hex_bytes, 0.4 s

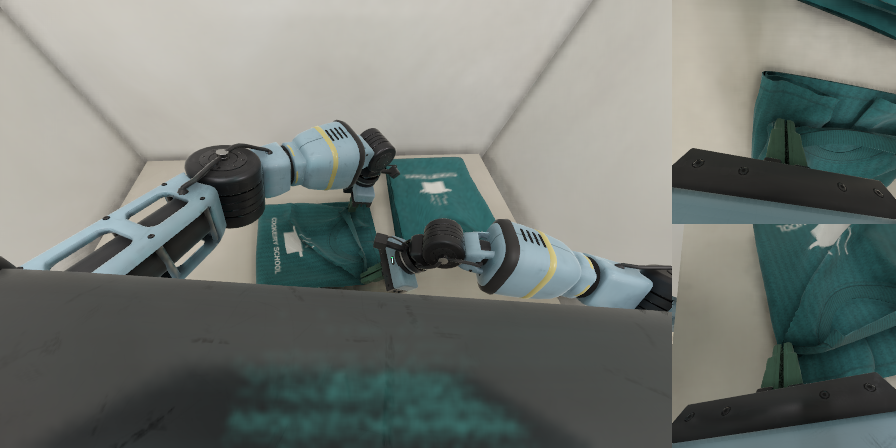R 76 537 181, -58 81 -4, -7 0 100, 2. L 48 536 396, -18 98 -1, 7 0 -100, 2. Base. Camera 1375, 0 85 53, 100 0 0

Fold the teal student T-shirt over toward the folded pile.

8CD7FC7B77FF828800FFF77B80775E800800800FFF800800800
